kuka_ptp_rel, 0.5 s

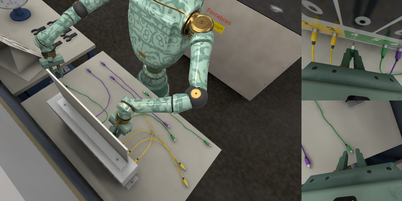R joints 49 37 -44 71 97 -86 -42, 566 -263 77, 20 39 -90, 98 -15 15, 25. L joints 75 41 -94 88 74 -70 78, 567 233 83, 41 1 -91, 1 -100 -1, 12. Torso joints 423. Base. Camera 721 507 982, -41 -28 -87, -68 73 9

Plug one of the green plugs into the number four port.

R: PTP_REL {A1 0.13, A2 -0.20, A3 -0.02, A4 -0.43, A5 0.00, A6 -0.02, A7 -0.19}
L: PTP_REL {A1 0.11, A2 -2.51, A3 1.15, A4 -7.03, A5 2.80, A6 2.04, A7 -6.04}
L: GRIP(0.0)
